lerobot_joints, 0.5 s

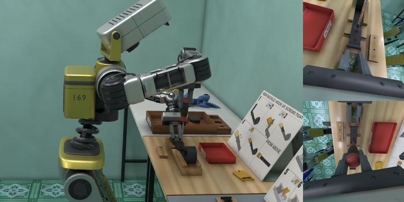R joints 106 -8 -92 78 -74 89 161, 368 127 1033, 0 0 -100, 96 27 0, 28. L joints 16 65 -33 103 -67 64 -80, 367 219 853, 1 -77 -64, -100 -1 0, 22. Torso joints 410. Base. Camera -74 -1634 1528, 16 95 -26, 99 -15 6
{"right_j1.pos": 105.6, "right_j2.pos": -8.3, "right_j3.pos": -92.1, "right_j4.pos": 78.5, "right_j5.pos": -73.9, "right_j6.pos": 88.9, "right_j7.pos": 160.7, "right_grip.pos": 26, "left_j1.pos": 15.6, "left_j2.pos": 65.0, "left_j3.pos": -32.8, "left_j4.pos": 103.3, "left_j5.pos": -67.3, "left_j6.pos": 64.4, "left_j7.pos": -79.6, "left_grip.pos": 20, "t1.pos": 409.6, "forward.pos": 0.0, "left.pos": 0.0, "turn_left.pos": 0.0}

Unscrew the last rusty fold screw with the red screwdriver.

{"right_j1.pos": 101.7, "right_j2.pos": -8.3, "right_j3.pos": -89.8, "right_j4.pos": 78.4, "right_j5.pos": -78.2, "right_j6.pos": 90.9, "right_j7.pos": 104.2, "right_grip.pos": 17, "left_j1.pos": 15.7, "left_j2.pos": 64.7, "left_j3.pos": -33.3, "left_j4.pos": 103.1, "left_j5.pos": -68.1, "left_j6.pos": 64.4, "left_j7.pos": -79.3, "left_grip.pos": 20, "t1.pos": 409.3, "forward.pos": -0.1, "left.pos": 0.0, "turn_left.pos": 0.0}
